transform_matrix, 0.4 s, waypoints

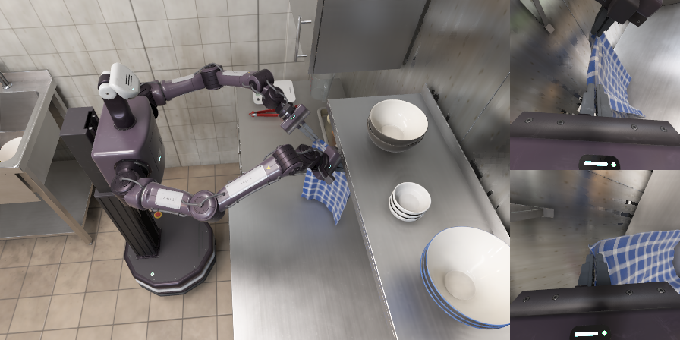R 822 -216 1183, 82 14 -55, -49 -33 -81, 3. L 731 -70 1186, 68 -57 -47, -73 -43 -53, 2. Camera 463 -913 2172, 3 59 -81, 100 -8 -2
right matrix: 0.296 -0.486 0.822 0.822 -0.933 -0.331 0.140 -0.216 0.204 -0.809 -0.552 1.183; gripper: 0.003
left matrix: -0.094 -0.731 0.676 0.731 -0.702 -0.433 -0.566 -0.070 0.706 -0.527 -0.472 1.186; gripper: 0.002

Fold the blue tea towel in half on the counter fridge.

right matrix: 0.298 -0.483 0.823 0.789 -0.933 -0.331 0.143 -0.240 0.204 -0.810 -0.549 1.161; gripper: 0.006
left matrix: -0.091 -0.730 0.677 0.696 -0.702 -0.435 -0.564 -0.094 0.707 -0.527 -0.472 1.163; gripper: 0.000
